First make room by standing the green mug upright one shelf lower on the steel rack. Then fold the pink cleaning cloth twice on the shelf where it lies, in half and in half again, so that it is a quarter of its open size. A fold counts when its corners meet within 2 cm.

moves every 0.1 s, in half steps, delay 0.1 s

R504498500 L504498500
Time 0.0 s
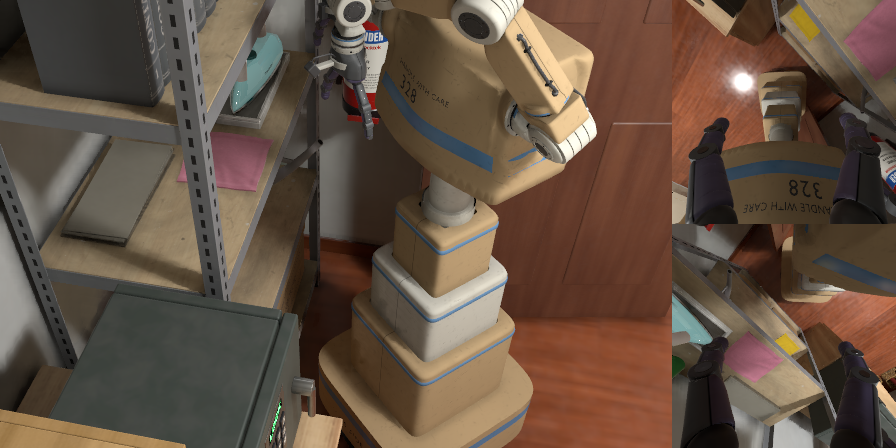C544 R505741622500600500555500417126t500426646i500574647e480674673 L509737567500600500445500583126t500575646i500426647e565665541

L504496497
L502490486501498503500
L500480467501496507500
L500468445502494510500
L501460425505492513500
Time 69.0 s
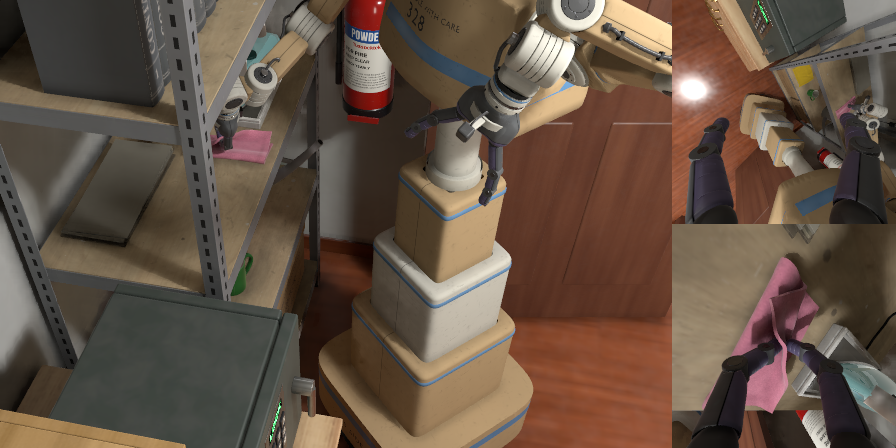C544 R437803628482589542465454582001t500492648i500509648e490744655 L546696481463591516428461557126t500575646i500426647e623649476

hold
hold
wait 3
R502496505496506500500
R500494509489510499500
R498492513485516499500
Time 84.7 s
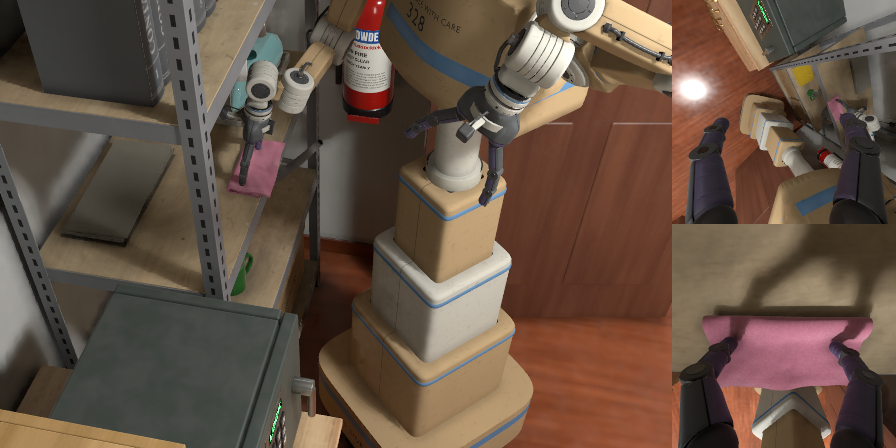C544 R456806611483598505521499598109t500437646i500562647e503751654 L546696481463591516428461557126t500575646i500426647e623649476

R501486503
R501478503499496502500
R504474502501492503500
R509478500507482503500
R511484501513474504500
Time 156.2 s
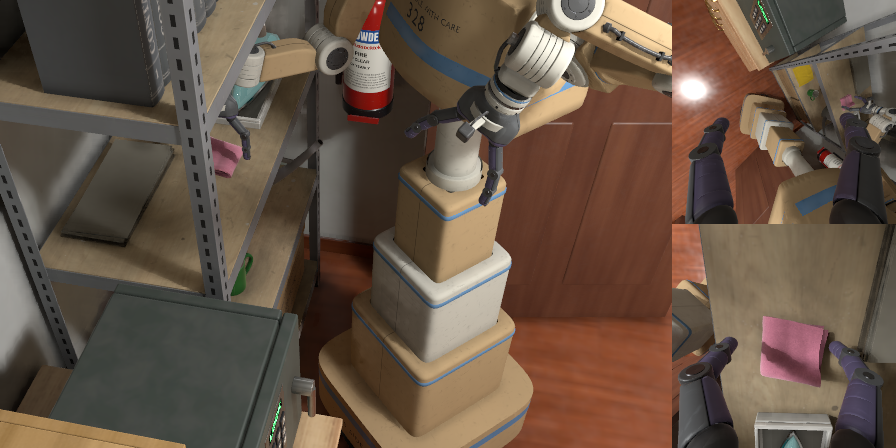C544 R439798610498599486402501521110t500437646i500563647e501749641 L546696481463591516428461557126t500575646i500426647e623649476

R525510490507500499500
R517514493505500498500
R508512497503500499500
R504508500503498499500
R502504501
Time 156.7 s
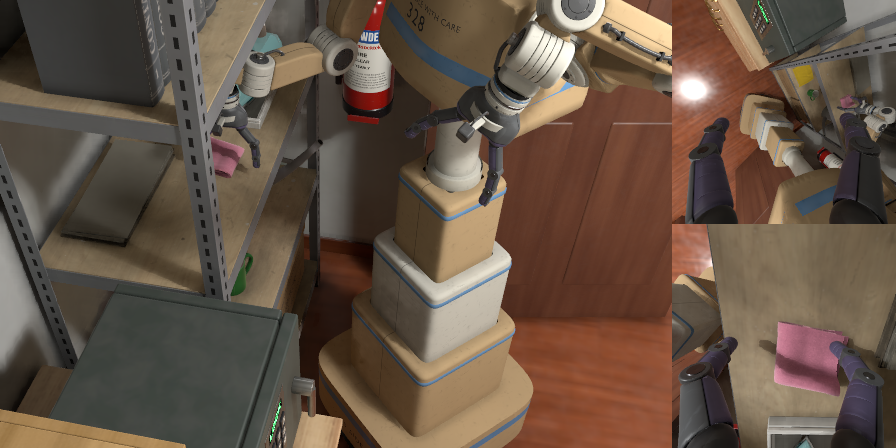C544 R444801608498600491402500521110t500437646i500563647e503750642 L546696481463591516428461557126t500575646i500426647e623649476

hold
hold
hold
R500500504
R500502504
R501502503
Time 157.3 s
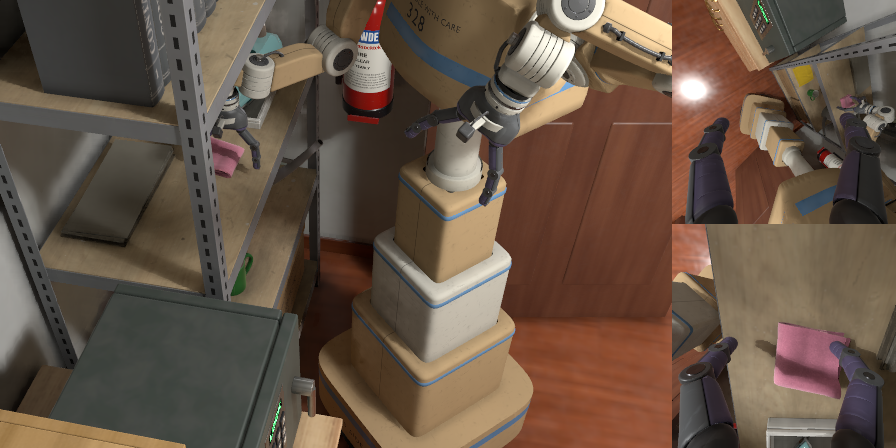C544 R444802607498600492402500520110t500437646i500563647e503750641 L546696481463591516428461557126t500575646i500426647e623649476

R499502502
R498500504
R498498504
R496500503
R496500505
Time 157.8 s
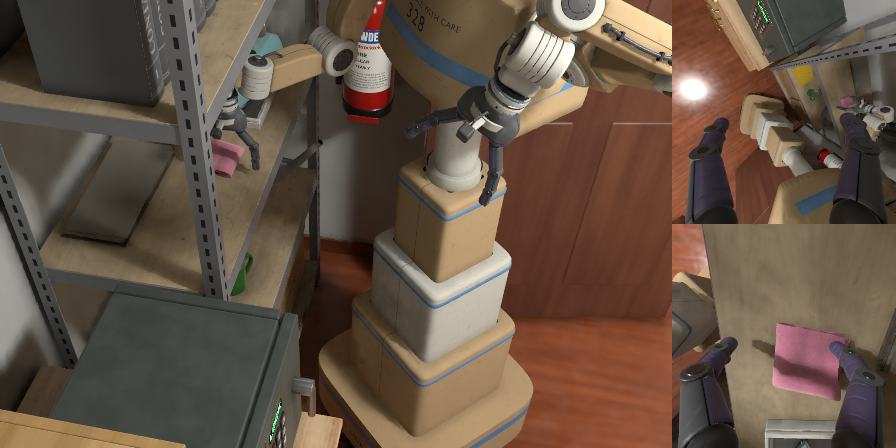C544 R443803608498600492402500520110t500437646i500563647e503749641 L546696481463591516428461557126t500575646i500426647e623649476

R496498505
R496498505
R496500503
R498500504
R498500504
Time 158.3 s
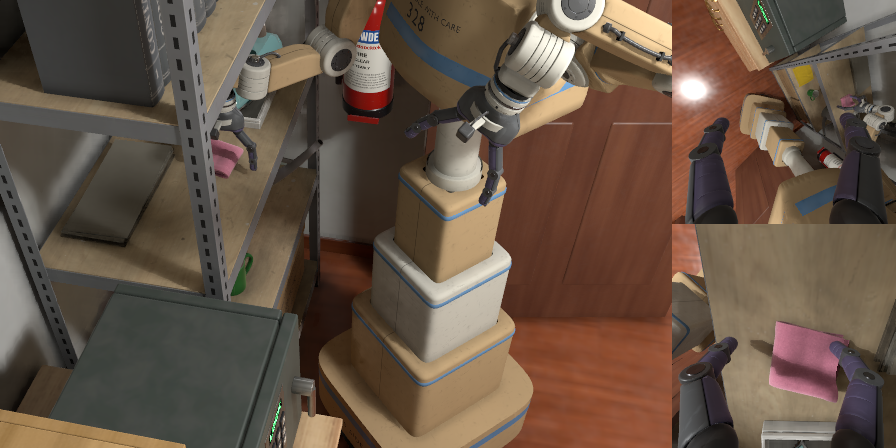C544 R442803608498600492402500520110t500437646i500563647e502749640 L546696481463591516428461557126t500575646i500426647e623649476

R498500504
R498500504
R496500505
hold
hold
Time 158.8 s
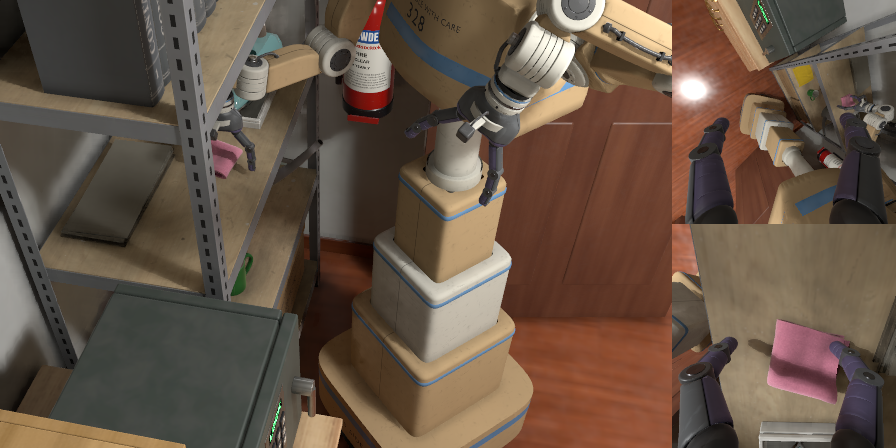C544 R441804608498600492402500520110t500437646i500563647e502749639 L546696481463591516428461557126t500575646i500426647e623649476

hold
R501494503
R501490503
R501488503
R503484504
R505480504
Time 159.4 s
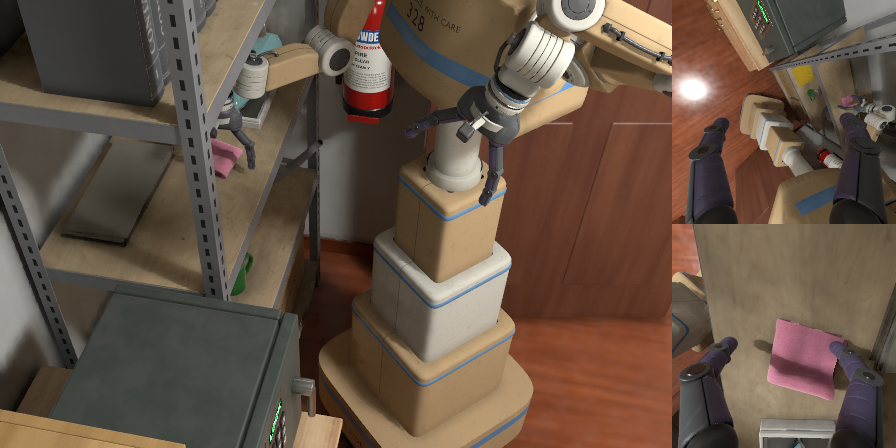C544 R441802608498600492402500520110t500437646i500563647e501749640 L546696481463591516428461557126t500575646i500426647e623649476

R506480505
R508482506499500502500
R513484504
R513486504
R511490505502500501500
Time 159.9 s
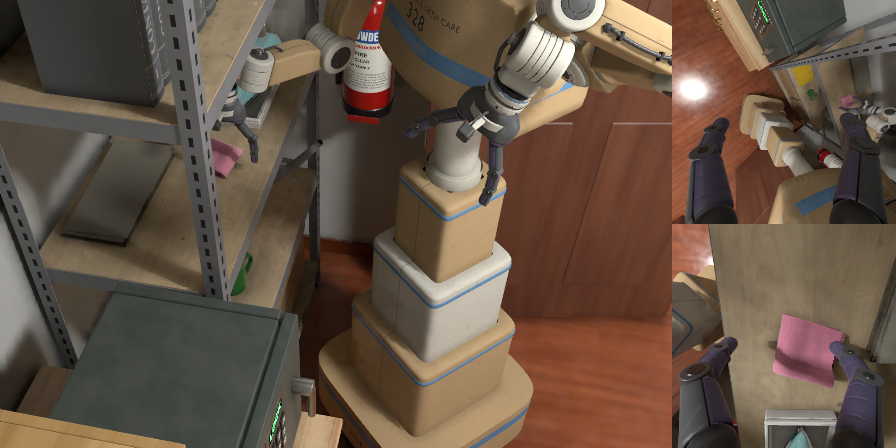C544 R443797609497600492402499520110t500437646i500563647e501749644 L546696481463591516428461557126t500575646i500426647e623649476

hold
hold
hold
R511496501498500499500
R524496501496500498500e505504509
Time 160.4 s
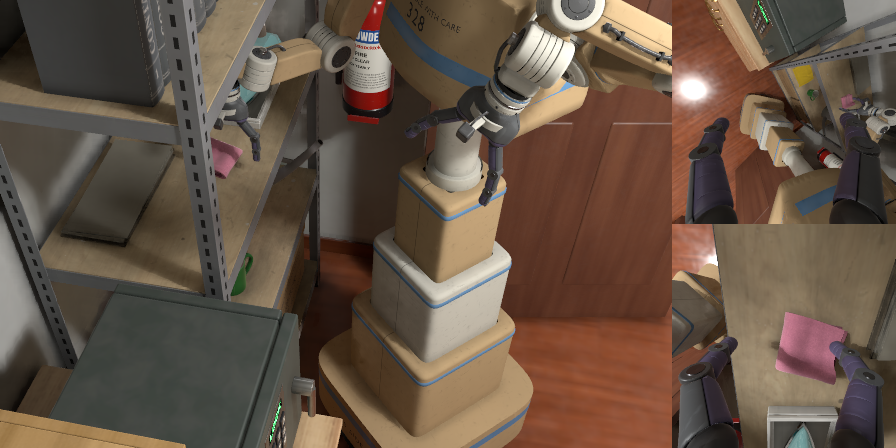C544 R444797609497600493402498520110t500437646i500563647e502750645 L546696481463591516428461557126t500575646i500426647e623649476

R535498501496500498500
R544498501496500498500
R558500499495500496500
R568500497494500495500
R572500497494500495500
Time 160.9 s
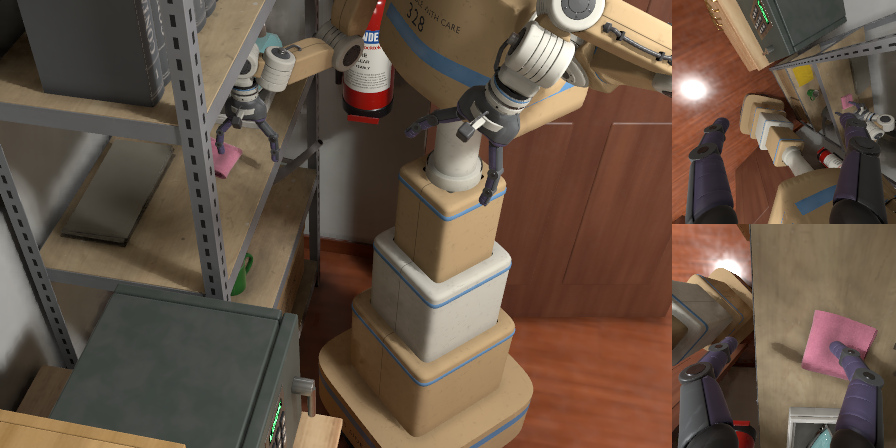C544 R455797608498599489402501520110t500437646i500563647e507752650 L546696481463591516428461557126t500575646i500426647e623649476

R571500501495500496500
R571500501495500496500
R571500501494500495500
R570500503494500495500
R570500503495502496500
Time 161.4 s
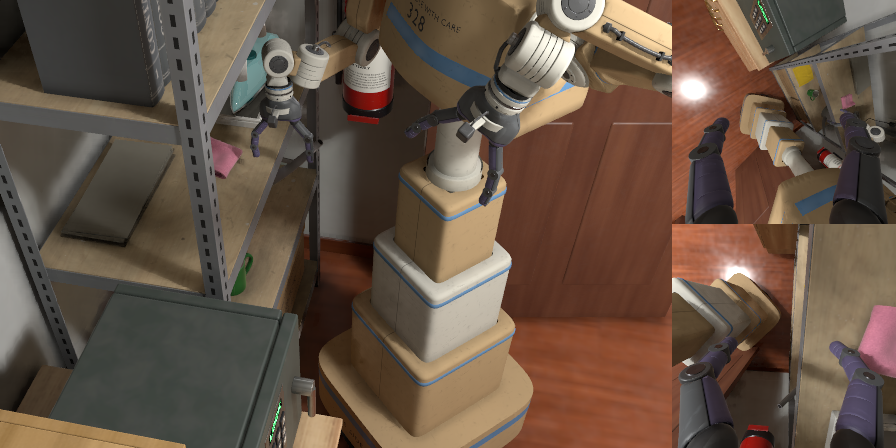C544 R477797607502599484402506520110t500437646i500563647e518755659 L546696481463591516428461557126t500575646i500426647e622649476

R563502504495500497500
R551502505495500497500
R540500504
R527498504
R514498502
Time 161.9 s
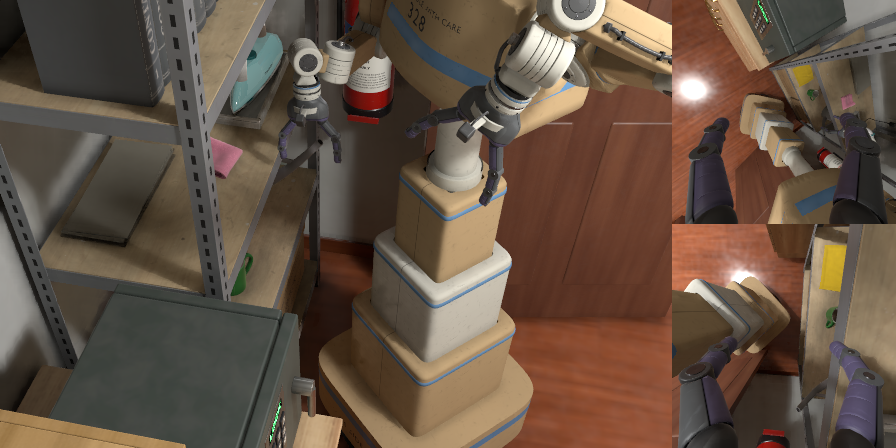C544 R490798607504598480403508521110t500437646i500563647e527755666 L546696481463591516428461557126t500575646i500426647e622649476

hold
R501498503498500499500
hold
hold
hold
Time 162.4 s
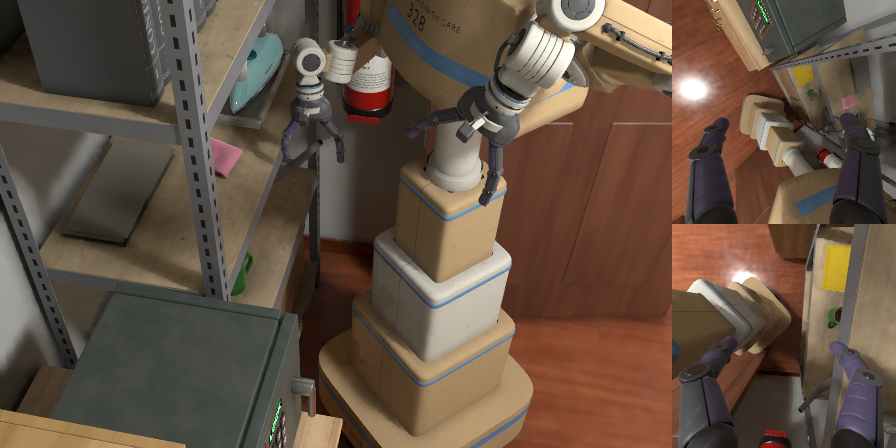C544 R492798607504598480403509521110t500437646i500563647e528755667 L546696481463591516428461557126t500575646i500426647e622649476

hold
hold
hold
hold
hold
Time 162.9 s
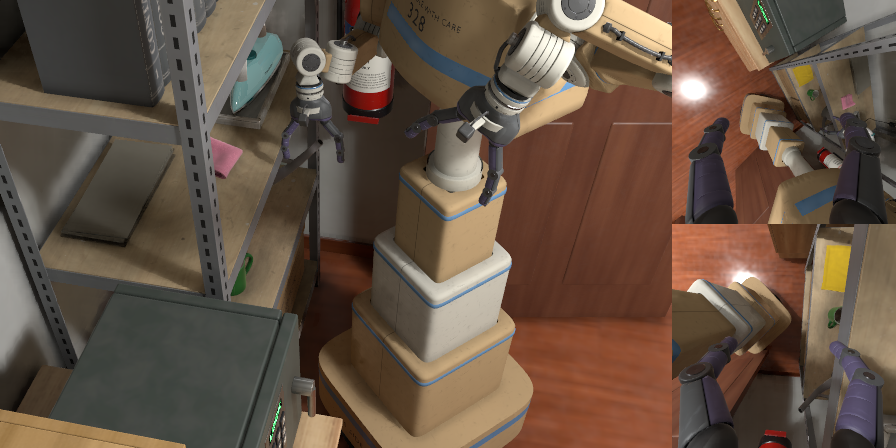C544 R492798607504598480403509521110t500437646i500563647e528755667 L546696481463591516428461557126t500575646i500426647e622649476

hold
hold
hold
hold
hold
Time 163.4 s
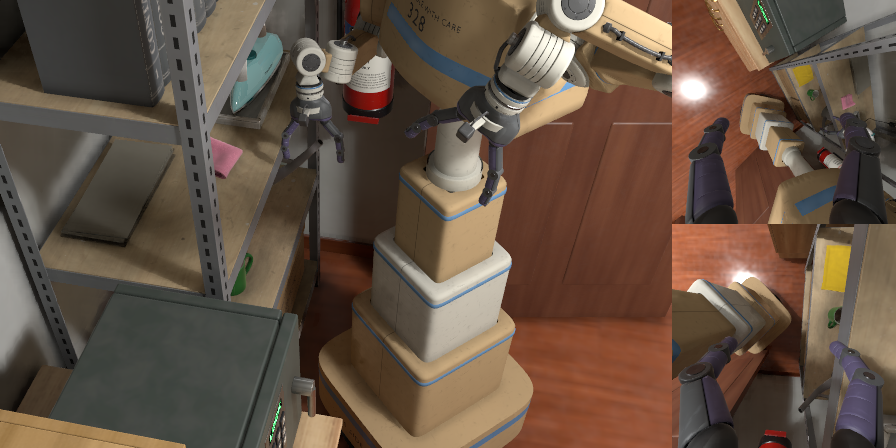C544 R492798607504598480403509521110t500437646i500563647e528755667 L546696481463591516428461557126t500575646i500426647e622649476

done
